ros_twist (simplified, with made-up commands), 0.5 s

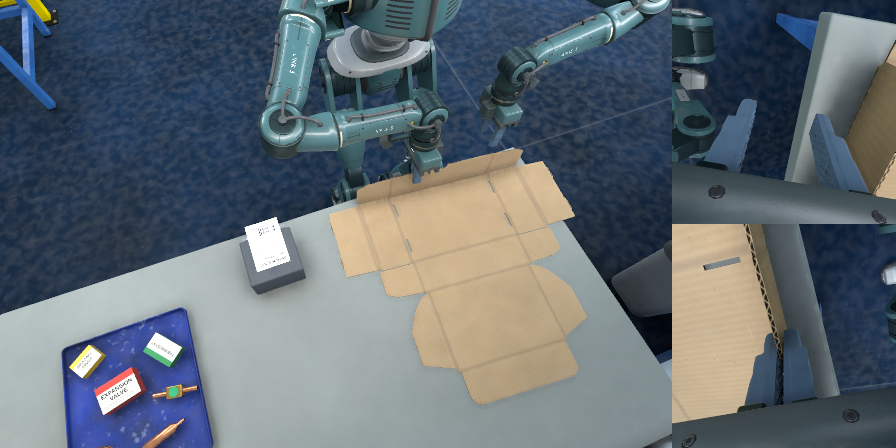R 374 -82 60, 14 -1 -99, -99 7 -14, 3. L 313 159 47, 13 0 -99, 99 -7 13, 45. Base. Camera 781 -430 876, -39 13 -91, 33 94 -1

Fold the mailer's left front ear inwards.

right_twist: {linear: {x: 0.000, y: 0.000, z: 0.000}, angular: {x: 0.00, y: 0.00, z: 0.00}}
right_gripper: {position: 0.000}
left_twist: {linear: {x: 0.133, y: 0.029, z: 0.017}, angular: {x: 0.00, y: 0.00, z: -0.02}}
left_gripper: {position: 0.070}
cmd_vel: {linear: {x: 0.000, y: 0.000}, angular: {z: 0.000}}
